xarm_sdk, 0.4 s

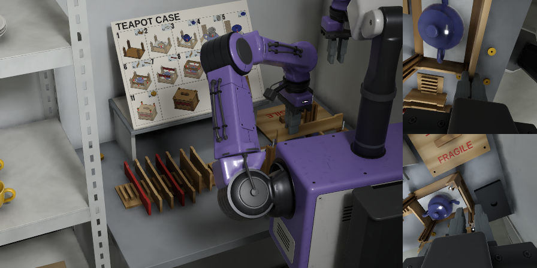R 626 -226 301, 0 0 -100, -9 -100 0, 18. L 465 -32 195, 0 0 -100, -99 -14 0, 6. Base. Camera -890 628 1133, 80 -24 -54, -28 -96 1
right.set_servo_cartesian([625.9, -226.0, 301.0, -179.8, 0.1, -5.0])
right.set_gripper_position(163)
left.set_servo_cartesian([465.0, -31.5, 195.0, -179.8, -0.1, -82.2])
left.set_gripper_position(54)
base.move(0.0, 0.0, 0.0)

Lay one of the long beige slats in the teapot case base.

right.set_servo_cartesian([625.7, -225.8, 301.2, -179.8, 0.1, -5.0])
left.set_servo_cartesian([463.0, -30.5, 181.5, -180.4, -2.5, -82.6])
left.set_gripper_position(0)
